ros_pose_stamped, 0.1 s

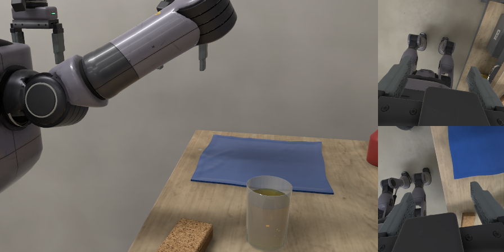R 367 -404 262, 0 0 -100, 0 -100 0, 94. L 337 -51 271, 0 0 -100, 0 -100 0, 94. Camera -564 -612 426, 93 19 -32, 20 -98 0
right_pose: {position: {x: 0.3666, y: -0.4041, z: 0.2622}, orientation: {x: -1.000, y: 0.000, z: 0.000, w: 0.000}}
right_gripper: {position: 0.0940}
left_pose: {position: {x: 0.3371, y: -0.0511, z: 0.2713}, orientation: {x: -1.000, y: 0.000, z: 0.000, w: 0.000}}
left_gripper: {position: 0.0940}

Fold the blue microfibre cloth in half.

right_pose: {position: {x: 0.3666, y: -0.4041, z: 0.2352}, orientation: {x: -1.000, y: 0.000, z: 0.000, w: 0.000}}
left_pose: {position: {x: 0.3371, y: -0.0511, z: 0.2443}, orientation: {x: -1.000, y: 0.000, z: 0.000, w: 0.000}}
